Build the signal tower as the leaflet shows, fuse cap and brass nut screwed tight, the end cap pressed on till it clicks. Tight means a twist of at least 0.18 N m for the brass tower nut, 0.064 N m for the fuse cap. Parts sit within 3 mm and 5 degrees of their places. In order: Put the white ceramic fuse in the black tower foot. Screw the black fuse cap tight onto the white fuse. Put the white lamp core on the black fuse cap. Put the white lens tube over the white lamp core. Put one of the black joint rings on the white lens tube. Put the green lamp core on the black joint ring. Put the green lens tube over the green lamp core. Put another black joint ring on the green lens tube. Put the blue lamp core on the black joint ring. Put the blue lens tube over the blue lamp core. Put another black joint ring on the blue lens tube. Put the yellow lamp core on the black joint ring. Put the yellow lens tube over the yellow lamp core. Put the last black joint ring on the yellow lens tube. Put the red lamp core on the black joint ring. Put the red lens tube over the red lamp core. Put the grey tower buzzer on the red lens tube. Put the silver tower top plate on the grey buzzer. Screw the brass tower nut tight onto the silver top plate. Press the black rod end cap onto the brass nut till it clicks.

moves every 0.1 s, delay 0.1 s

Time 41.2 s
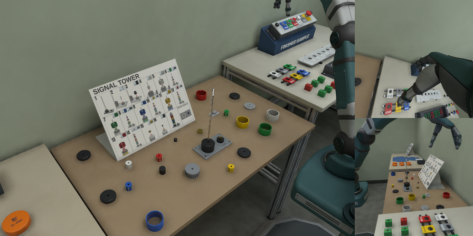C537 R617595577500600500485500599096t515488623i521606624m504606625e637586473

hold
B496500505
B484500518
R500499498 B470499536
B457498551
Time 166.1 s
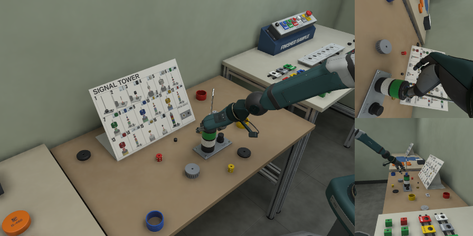C537 R529669454490582557402500482045t515506625i515588625m507543571e627574400

R479506452499489499500m500501502
R479508451499489500500
R478509450500489500500m500500501
R477509451500489500500
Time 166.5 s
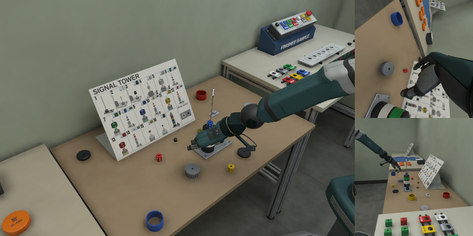C537 R520672434482582554406501466047t515505625i515589625m506544574e625575397

R476509451499490500500
R475511452499490501500
R475512452500490501500
R474512452500490501500
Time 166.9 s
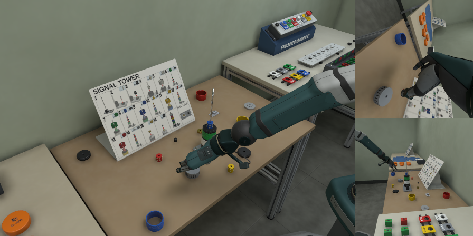C537 R508677412472582550413501451047t515505625i515589625m506543574e616578393

R474512452499491501500
R474511453499491500500
R475510455500492500500
R476509457500492501500
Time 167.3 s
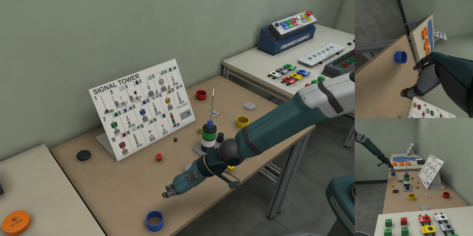C537 R498681395467582546419501441047t515505625i515589625m506543574e608581390

R480508462500493501500
R484508467500494500500
R488507474500496500500
R491505481499497500500
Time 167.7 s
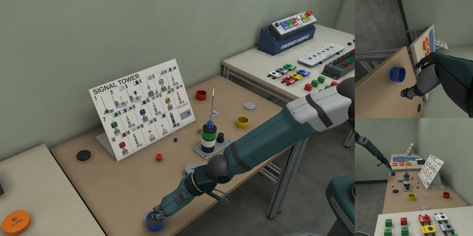C537 R489685380463582543425501434047t515505625i515589625m506543574e600587385

R495502489
hold
hold
hold
R498505502
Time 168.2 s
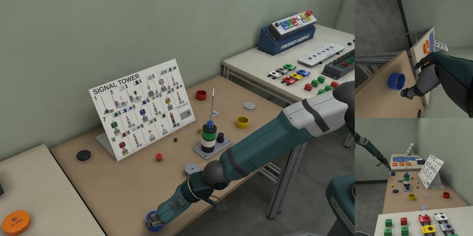C537 R487686376462582542426501432047t515505625i515589625m506543574e598588383

R496511504500501500500
R494517506
R494521507500501501500
R494520508500501501500
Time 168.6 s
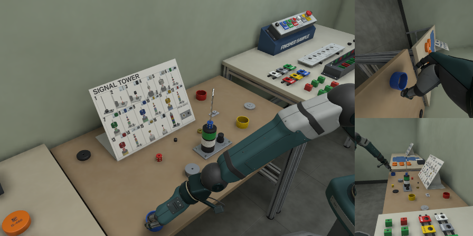C537 R486690378462582543426501433047t515505625i515589625m506543574e595591383

R494518507500501500500
R495514506500501500500
R497510504
R499505502
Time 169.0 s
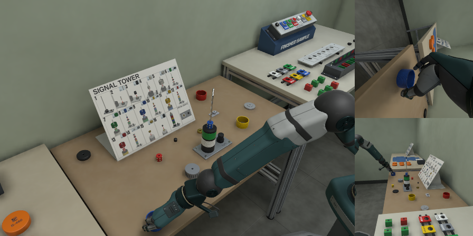C537 R483698381463582543425500434047t515505625i515589625m506543574e590595384

hold
hold
Rt500503500i500495500
hold
Rt500503500i500495500
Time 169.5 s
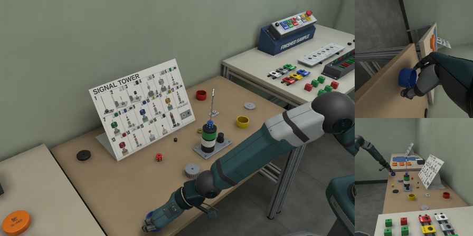C537 R483699381463582543424500435046t515505625i515588625m506543574e589596384

Rt500503500i500495500
Rt500503500i500495500
Rt500503500i500495500
Rt500503500i500495500
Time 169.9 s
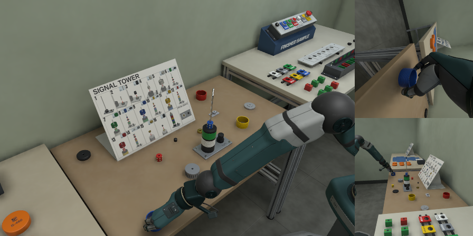C537 R483699381463582543424500434039t515509625i515581625m506543574e589596384

Rt500503500i500495500
R500498500t500499500i500499500
R500491501t500505500i500495500m500500499
R501482503500501500500t501511499i501490499m500500497
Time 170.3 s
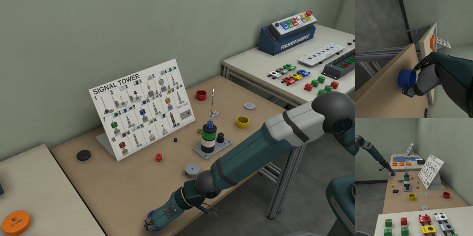C537 R483698381463582543424500434036t515510625i515578625m506543574e590595384

R505471509t501515499i501486498
R509463515500503500500m500500497
R512459522500504500500t501516498i502484497m500500497
R515457527500505499500i502484497m500500497
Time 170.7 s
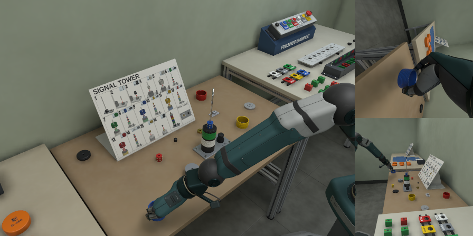C537 R485687385463582544423500436034t515512625i515576625m506543571e596590386

R516458529500505499500m500500497
R516459530500505500500m500500497
R518462533500506500500
R519462535500507499500m500500497
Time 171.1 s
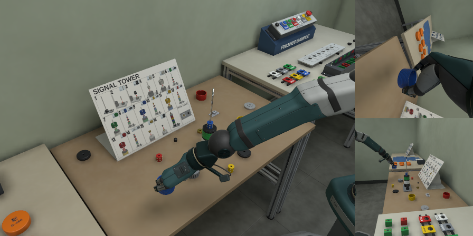C537 R492669396467582547419500442033t515512624i515576625m506544567e608581389

R519462536500507499500
R519463537500507500500
R519464538501507500500m500501498
R518463538501507500500
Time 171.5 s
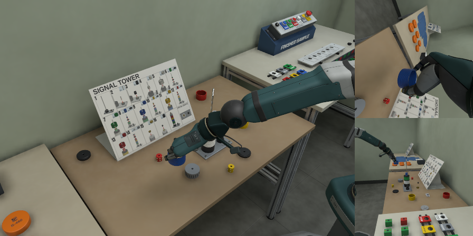C537 R500653411472582549413500450033t515512624i515576625m506544564e621575392

R517462538500508499500
R518462538500508499500
R519464538500508500500
R520465537500508500500
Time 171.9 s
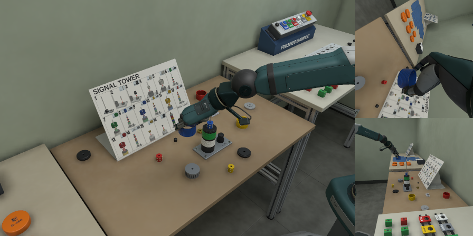C537 R508636427478582552408500460034t515512624i515576625m506545563e630573393

R520467538500508500500
R520468541501508500500
R521471542500509500500
R523475542500510500500
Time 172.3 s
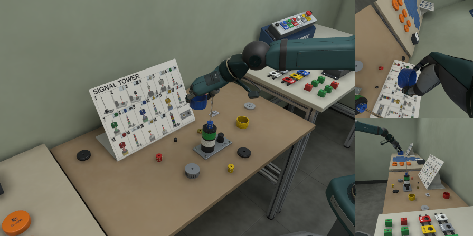C537 R518620444485582555404500473034t515512624i515576625m506545563e636571394

R523484542500509500500
R522493541501509499500
R519505535500507499500
R514514527500506500500
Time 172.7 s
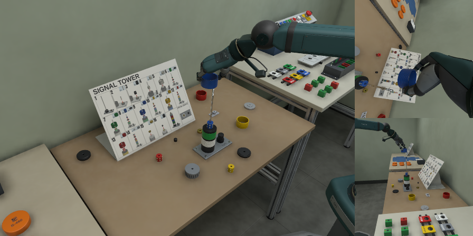C537 R528615461493582556401500486034t515512624i515576625m506545563e638571396

R509516516
R505515508501501500500
R502509503
hold
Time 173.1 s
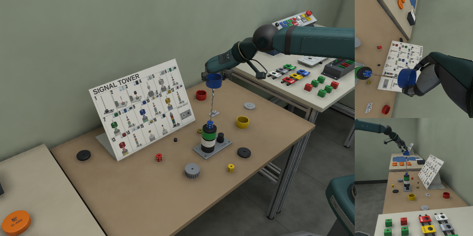C537 R531621467495582557400500491034t515512624i515576625m506545563e638571396

hold
hold
R500508500
R499518500
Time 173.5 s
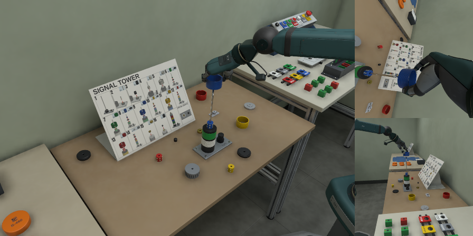C537 R531622467495582557400500491034t515512624i515576625m506545563e638571396

R499530500
R500540500
R500547500
R500549500
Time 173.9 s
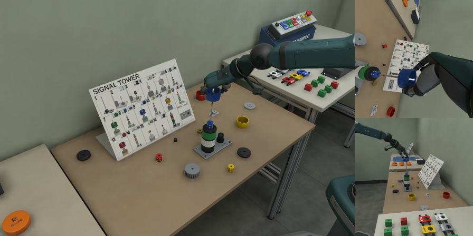C537 R531636467495582557400500491034t515512624i515576625m506545563e636572397

R501549500
R501547500
R500540500
R499532500
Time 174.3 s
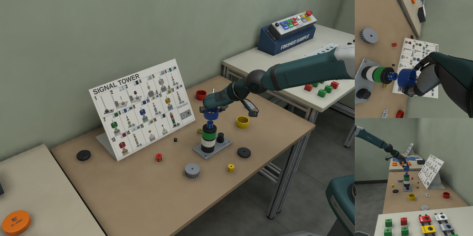C537 R531657467495582557400501491034t515512624i515576625m506545563e631573400

R500524499
R501517499
R501509499
hold
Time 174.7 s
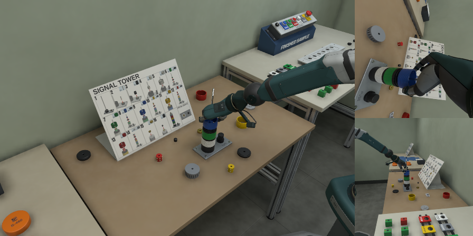C537 R531667467495582557400500491034t515512624i515576625m506545563e627575403

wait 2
R500500500
R500502500
R500504500
R500504500
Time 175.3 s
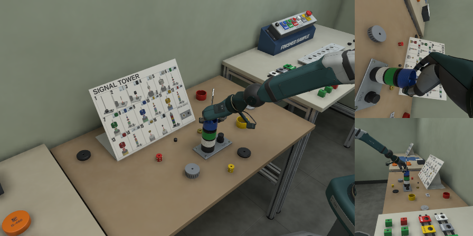C537 R531668467495582557400500491034t515512624i515576625m506545563e626575403

R500504500
R500505500
hold
hold
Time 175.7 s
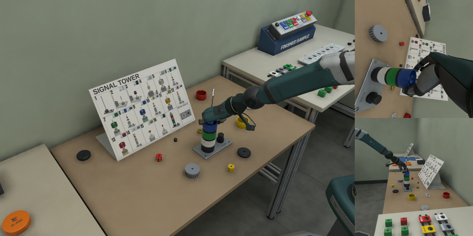C537 R531669467495582557400500491032t515513624i515574625m506545563e625575404

hold
Rt500508499i500492499
Rt500501500i500499500
Rt500499500i500501500
Rt500497500i500503500
Rt500492500i500511500m500499503
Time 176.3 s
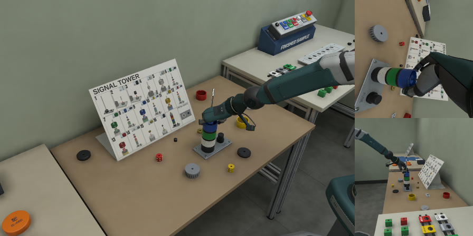C537 R531669467495582557400500491036t515510624i515577625m506545563e625575404

Rt500491500i500514500m500500506
Rt500495500i500509500m500500506
Rt501500500m500500506
R500498496t500502500i500499500m500500505
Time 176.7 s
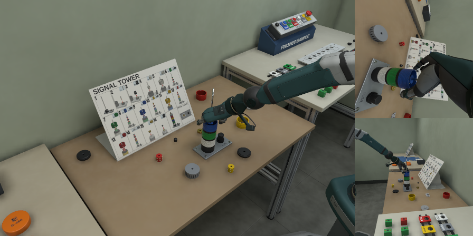C537 R531669467495582557400500491050t515502624i515590626m506544568e625575404

R500495489500498500500t500502500m500499504
R498493480500496500500m500500503
R493493473500495500500
R483497469500493500500
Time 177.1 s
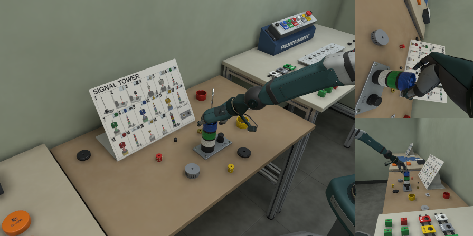C537 R531667461493582557401500487047t515504624i515589626m506544574e628574401

R471503467500492500500
R462508467500491500500
R458510468500491500500
R457511471500492501500
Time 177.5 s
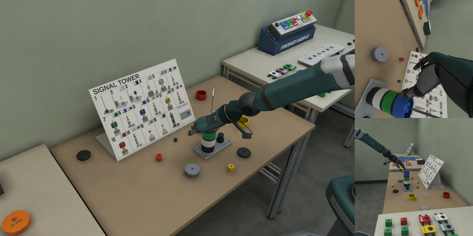C537 R520668449487582556403501476047t515504624i515589626m506544574e623576400

R455513473500493501500
R454515475500493500500
R453517477500494500500
R453517479500495501500
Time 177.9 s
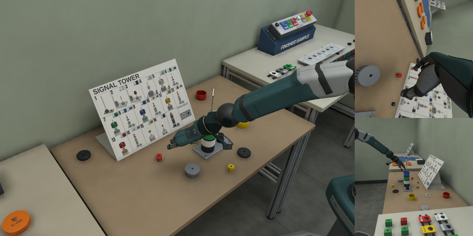C537 R498675438480582554407501464047t515504624i515589626m506544574e605585401

R453517480500495501500
R453518481500495501500
R454518482500496501500
R458516483500496501500
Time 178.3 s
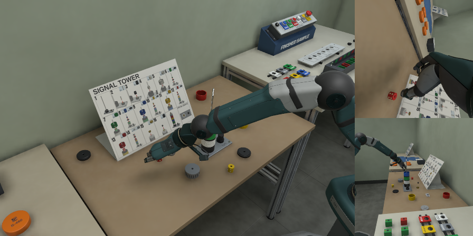C537 R480681431477582552409501459047t515504624i515589626m506544574e593594401

R464514485500497501500
R470511487500497501500
R475508490
R484505493
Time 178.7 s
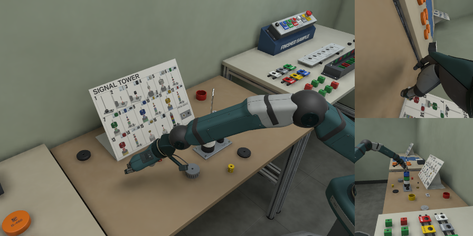C537 R464688425474582551411501454047t515504624i515589626m506544574e582606400

R493503497
R499501499500500500500
hold
hold
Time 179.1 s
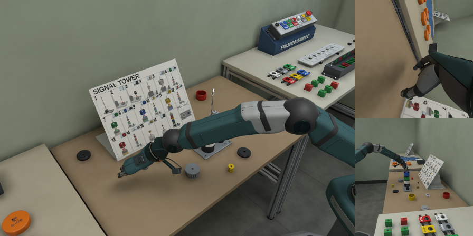C537 R460689423474582550412500453047t515504624i515589626m506544574e579610400

B503500499
B512500495
B525500490
B538499485
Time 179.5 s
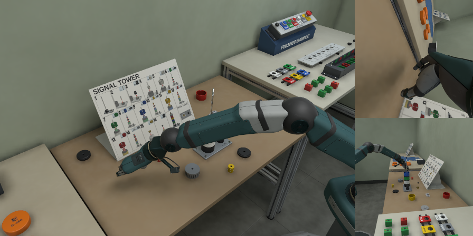C537 R457689424474582551411500454047t515504624i515589626m506544574e577610400

B549499481
B556499478
B560499477
R500500501 B562499475
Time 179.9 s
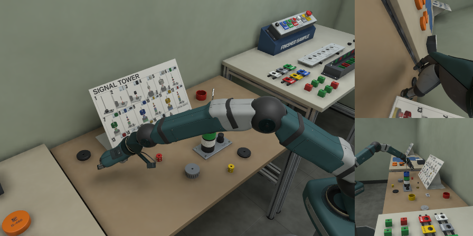C537 R438689433477582552408500460047t515504624i515589626m506544574e558610401

B561499475
B557499476
B550499480
B540499484
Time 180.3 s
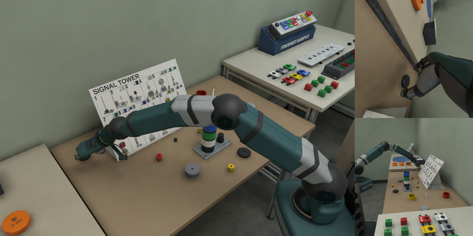C537 R416689445481582554406500466047t515504624i515589626m506544574e533610404

R500499499 B527499489
B514500495
hold
hold
